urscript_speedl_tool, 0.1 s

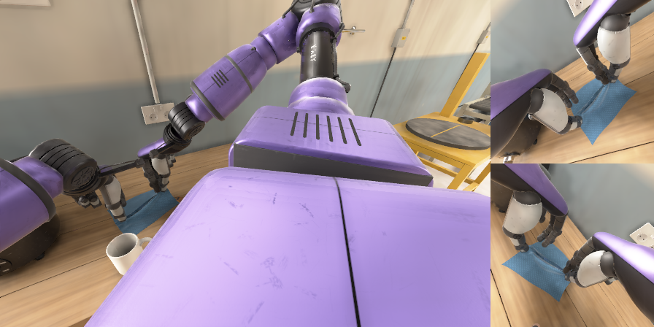R -330 530 620, -4 100 -4, -86 -2 50, 0, tips 26 73 218, 41 87 219, 11 91 220, -18 75 98, -39 74 89. L -437 537 500, 3 100 4, 60 2 -80, 42, tips 26 -47 217, 41 -116 219, 11 -116 219, -17 -71 116, -38 -68 104. Camera 1453, 1 56 83, 100 -1 0

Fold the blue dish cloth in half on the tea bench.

speedl(in_tool([0.000, 0.000, 0.000, 0.00, 0.00, 0.00]), a=5) # right
rq_move(255) # right
set_thumb([0.000, 0.000, 0.000]) # right
set_index([0.000, 0.000, 0.000]) # right
set_middle([0.000, 0.000, 0.000]) # right
set_ring([0.000, 0.000, 0.000]) # right
set_little([0.000, 0.000, 0.000]) # right
speedl(in_tool([0.010, -0.007, 0.011, 0.00, 0.00, 0.00]), a=5) # left
rq_move(191) # left
set_thumb([0.000, 0.000, 0.000]) # left
set_index([0.000, 0.000, 0.000]) # left
set_middle([0.000, 0.000, 0.000]) # left
set_ring([0.000, 0.000, 0.000]) # left
set_little([0.000, 0.000, 0.000]) # left
